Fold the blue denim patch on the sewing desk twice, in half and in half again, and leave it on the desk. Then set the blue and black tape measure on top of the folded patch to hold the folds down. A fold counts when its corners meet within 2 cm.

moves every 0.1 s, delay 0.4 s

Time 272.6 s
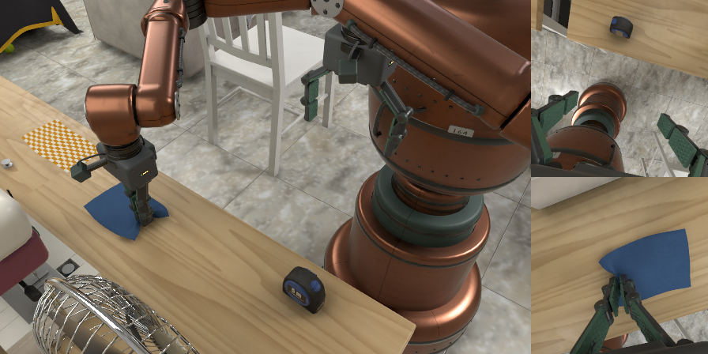C545 R437675400498600502425497566005e455603486 L533622397500600500421500561138e591580337

hold
hold
hold
hold
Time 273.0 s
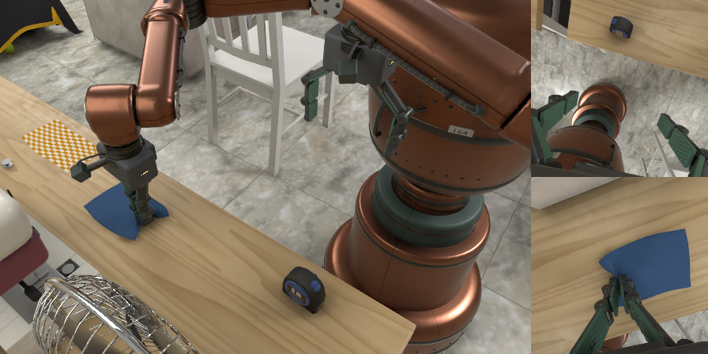C545 R437675400498600502425497566005e455603486 L533622397500600500421500561138e591580337

hold
hold
hold
R501500500500500500497
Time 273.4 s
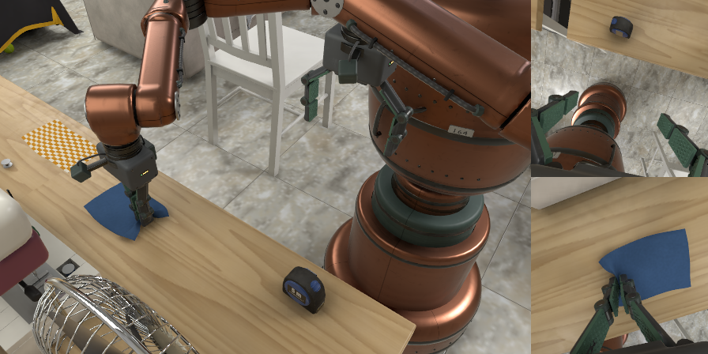C545 R437675400498600502425497566005e455603486 L533622397500600500421500561138e591580337

hold
hold
hold
hold
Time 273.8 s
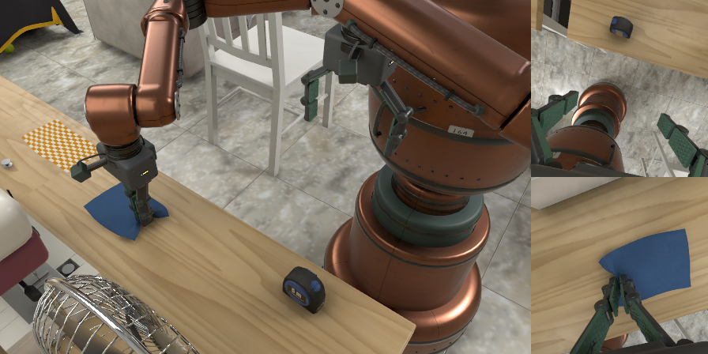C545 R437675400498600502425497566005e455603486 L533622397500600500421500561138e591580337

hold
hold
hold
hold
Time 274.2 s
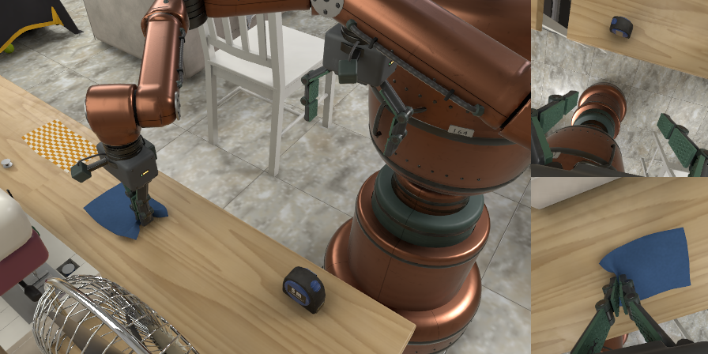C545 R437675400498600502425497566006e455603486 L533622397500600500421500561138e591580337

hold
hold
hold
hold
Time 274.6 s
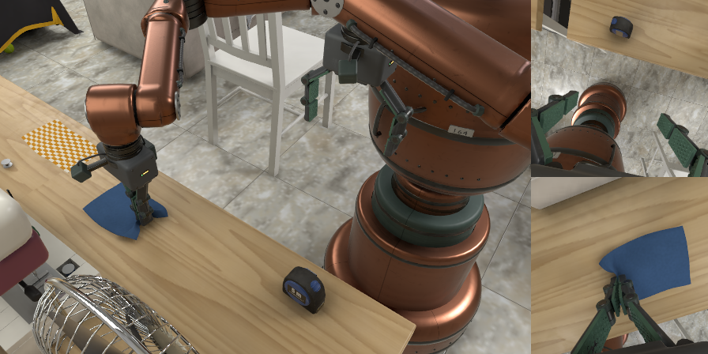C545 R437675400498600502425497566006e455603486 L533622397500600500421500561138e591580337

hold
hold
hold
hold
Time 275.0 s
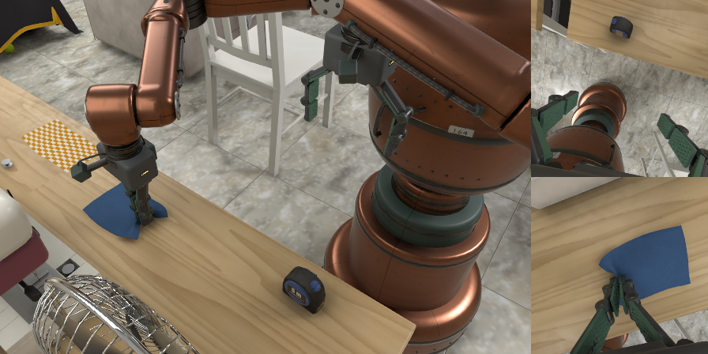C545 R437675400498600502425497566000e455603486 L533622397500600500421500561138e591580337

hold
hold
hold
hold
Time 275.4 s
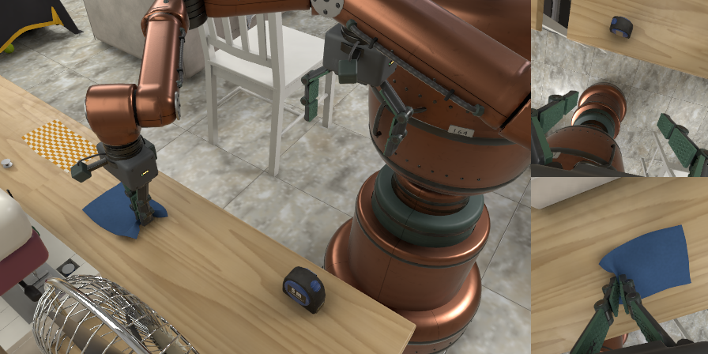C545 R437675400498600502425497566001e455603486 L533622397500600500421500561138e591580337

hold
hold
hold
hold
